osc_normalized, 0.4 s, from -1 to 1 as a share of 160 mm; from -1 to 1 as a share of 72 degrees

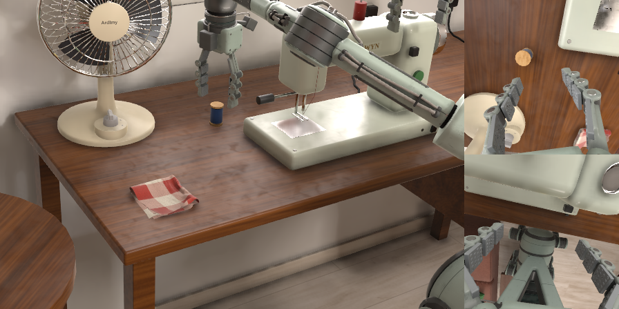R 479 39 1031, 0 0 -100, 0 -100 0, 116. L 696 370 854, 3 -3 -100, -94 -34 -2, 70. Camera -594 1158 1533, 74 -48 -48, -52 -85 5

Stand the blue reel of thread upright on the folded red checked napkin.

[0.000, 0.000, 0.000, 0.000, 0.000, 0.000, -1.00, 0.172, -0.104, -0.030, -0.091, -0.068, 0.401, -0.15]
